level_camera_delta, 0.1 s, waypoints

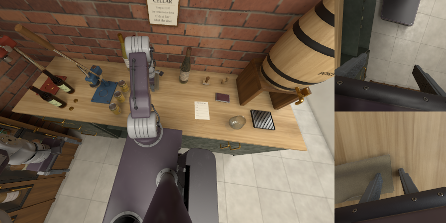R -116 741 559, 0 100 0, 5 0 -100, 40. L -456 574 32, 0 100 0, -13 0 -99, 110. Camera 758, 0 91 42, 100 0 0

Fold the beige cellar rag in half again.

R501505499501501500500 L500500499500500500500
